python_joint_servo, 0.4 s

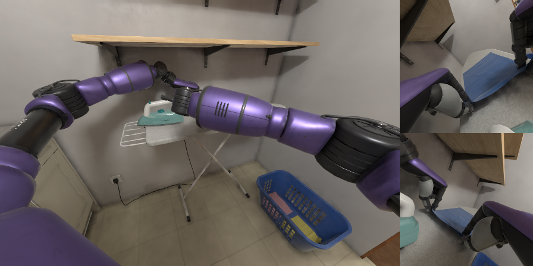R joints 109 -16 -86 73 30 -96 107, 876 296 921, 48 15 -87, 85 -34 41, 0, tips 25 70 218, 29 92 220, 11 79 110, -18 75 98, -39 73 89. L joints 116 49 -93 65 116 -51 -31, 1046 467 921, 21 -12 -97, -74 63 -24, 0, tips 25 -69 219, 29 -92 220, 11 -79 110, -18 -75 98, -39 -73 89. Torso joints 202. Camera 202 38 1257, 78 36 -51, 41 -91 -1
right.servo_j([1.896, -0.279, -1.497, 1.281, 0.517, -1.682, 1.870])
right.gripper.move(0.000)
right.move_thumb(0.025, 0.070, 0.218)
right.move_index(0.029, 0.092, 0.220)
right.move_middle(0.011, 0.079, 0.110)
right.move_ring(-0.018, 0.075, 0.098)
right.move_little(-0.039, 0.073, 0.089)
left.servo_j([2.025, 0.857, -1.631, 1.136, 2.019, -0.897, -0.536])
left.gripper.move(0.000)
left.move_thumb(0.025, -0.069, 0.219)
left.move_index(0.029, -0.092, 0.220)
left.move_middle(0.011, -0.079, 0.110)
left.move_ring(-0.018, -0.075, 0.098)
left.move_little(-0.039, -0.073, 0.089)
torso.move(0.202)

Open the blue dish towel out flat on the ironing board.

right.servo_j([1.896, -0.280, -1.496, 1.283, 0.517, -1.684, 1.871])
right.gripper.move(0.032)
right.move_thumb(0.026, 0.034, 0.218)
right.move_index(0.027, 0.126, 0.221)
right.move_middle(0.011, 0.076, 0.127)
right.move_ring(-0.018, 0.071, 0.113)
right.move_little(-0.037, 0.069, 0.102)
left.servo_j([2.023, 0.857, -1.630, 1.134, 2.020, -0.898, -0.538])
left.gripper.move(0.027)
left.move_thumb(0.027, -0.039, 0.219)
left.move_index(0.027, -0.126, 0.221)
left.move_middle(0.010, -0.076, 0.127)
left.move_ring(-0.018, -0.071, 0.111)
left.move_little(-0.037, -0.069, 0.098)
